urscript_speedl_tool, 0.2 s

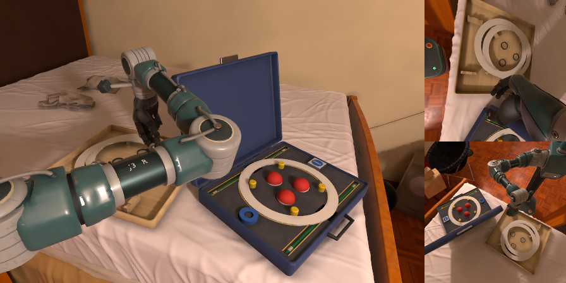R -151 428 673, 44 80 -40, -48 59 65, 31, tips 15 24 124, 23 70 126, 6 70 125, -10 40 66, -21 39 60. Base. Camera 648, 2 53 85, 100 -4 0

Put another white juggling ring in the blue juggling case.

speedl(in_tool([-0.027, 0.188, -0.013, 0.07, -0.34, -0.57]), a=5)
rq_move(171)
set_thumb([0.000, 0.000, 0.000])
set_index([0.000, 0.000, 0.000])
set_middle([0.000, 0.000, 0.000])
set_ring([0.000, 0.000, 0.000])
set_little([0.000, 0.000, 0.000])
set_base([0.000, 0.000, 0.00])
